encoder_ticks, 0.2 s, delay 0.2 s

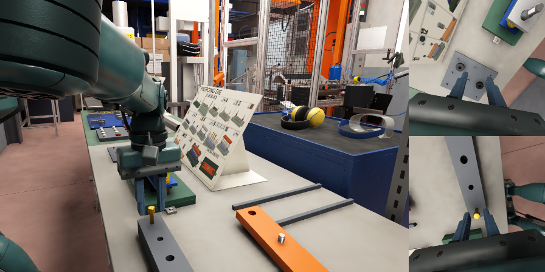R joints 100 56 -114 122 -93 74 -24, 378 -222 72, 0 0 -100, -100 1 0, 28. L joints 106 49 -107 99 100 -84 -28, 475 245 157, 0 0 -100, -97 -25 0, 40. Torso joints 420. Base. Camera 258 -681 337, 44 86 -25, 89 -45 1
3191,2684,756,3431,994,2893,1770,28,3260,2611,833,3176,3183,1089,1729,40,420,0,0,2048

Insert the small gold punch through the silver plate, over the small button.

3191,2684,757,3431,995,2894,1770,0,3260,2611,833,3176,3183,1089,1729,40,420,0,0,2048
